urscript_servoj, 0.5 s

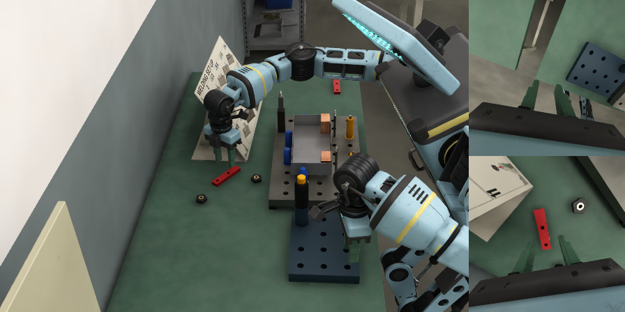R joints 121 22 -103 58 -80 83 -11, 648 -195 76, -1 1 -100, -72 70 1, 46. L joints 132 77 -80 117 105 -110 42, 391 399 236, 1 0 -100, 0 -100 0, 31. Torso joints 406. Base. Camera 636 1288 1165, -1 -81 -59, -100 7 -7
servoj([2.1157, 0.3833, -1.7940, 1.0163, -1.3931, 1.4455, -0.1846]) # right
rq_move(149) # right
servoj([2.3046, 1.3495, -1.3987, 2.0402, 1.8248, -1.9246, 0.7378]) # left
rq_move(182) # left
set_torso([0.406])
set_base([0.000, 0.000, 0.0000])

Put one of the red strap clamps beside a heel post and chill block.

servoj([2.0996, 0.3588, -1.7979, 0.9591, -1.4018, 1.4313, -0.1542]) # right
